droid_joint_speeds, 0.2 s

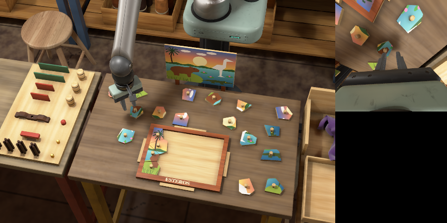R joints 42 45 24 99 -26 41 -46, 532 -221 58, 1 0 -100, 66 -75 0, 28. Torso joints 587. Base. Camera 1502 222 1480, -55 -17 -81, -22 97 -5

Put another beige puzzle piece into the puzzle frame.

[0.30, -0.11, -0.14, 0.21, 0.10, -0.18, 0.24, 0.75, 0.009, 0.000, 0.000, 0.00]
